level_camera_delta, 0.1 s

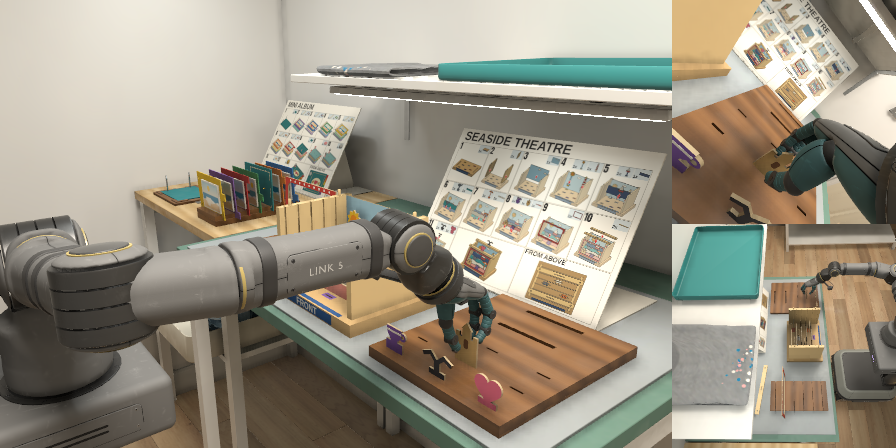R 166 384 712, 11 99 8, 81 -14 58, 23, tips 13 22 104, 18 57 105, 4 57 105. Base. Camera 445, -1 29 96, 100 2 0

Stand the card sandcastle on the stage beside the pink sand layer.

R500502501500500500501t500500500i500501500
